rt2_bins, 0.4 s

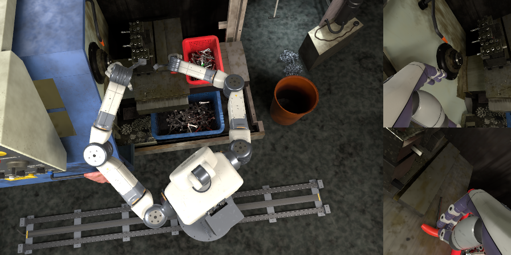R 730 -289 1097, 0 0 -100, 89 -46 0, 0, tips 15 38 124, 24 51 126, 7 50 125, -10 40 66, -21 39 59. L 627 12 1433, 0 0 -100, -100 0 0, 96, tips 15 12 123, 21 -106 124, 4 -106 125, -13 -107 122, -28 -104 102. Base. Camera -92 92 2565, 29 -16 -94, -58 -82 -4

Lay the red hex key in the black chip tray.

0 130 128 121 128 128 130 184 128 114 128 129 142 129 129 144 128 128 128 128 128 128 128 128 128 128 128 128 128 0 128 128 128 128 128 128 128 128 128 128 128 128 128 128 128 128 128 128
